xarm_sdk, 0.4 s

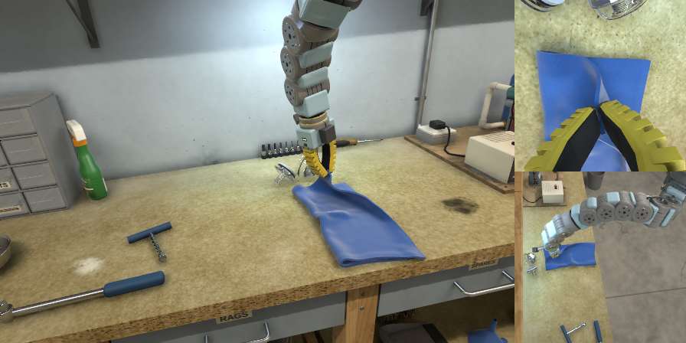R 538 -418 75, -16 -11 -98, -41 -90 17, 0. Base. Camera 300 291 444, 47 -77 -43, -87 -49 -8
arm.set_servo_cartesian([537.7, -418.2, 75.4, 170.2, 5.4, -25.3])
arm.set_gripper_position(0)
base.move(0.0, 0.0, 0.0)

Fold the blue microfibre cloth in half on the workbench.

arm.set_servo_cartesian([532.4, -441.8, 71.9, 181.0, 1.1, -17.5])
base.move(0.1, 0.0, 0.0)
